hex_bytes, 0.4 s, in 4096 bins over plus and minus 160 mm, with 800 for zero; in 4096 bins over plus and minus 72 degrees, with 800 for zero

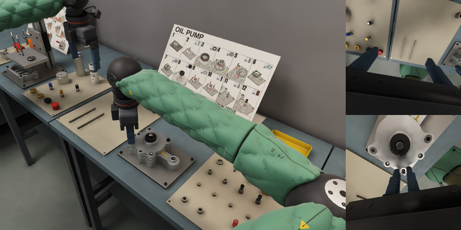R -109 531 581, 0 100 -1, 16 -1 -99, 16. L -282 405 818, -1 100 0, 77 0 -64, 110. Base. Camera 1388, 2 61 79, 100 -3 0

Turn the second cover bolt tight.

8007FD7FA80D800508DAF800800800800800800006800800800
